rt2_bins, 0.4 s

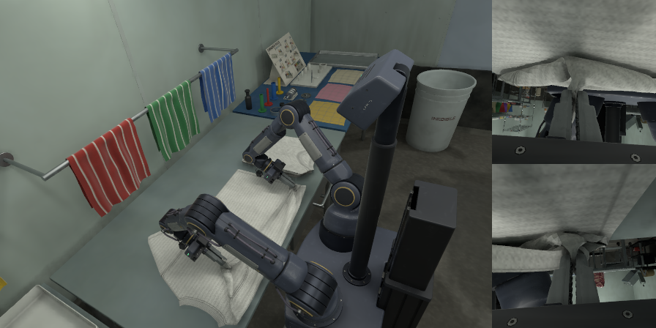R 322 -304 863, -85 0 -53, 0 -100 0, 4. L 393 165 876, -85 0 -53, 0 -100 0, 4. Base. Camera -64 616 1772, 44 -66 -61, -87 -48 -11

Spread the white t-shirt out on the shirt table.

0 132 128 124 128 134 128 252 134 128 119 127 135 128 255 128 128 128
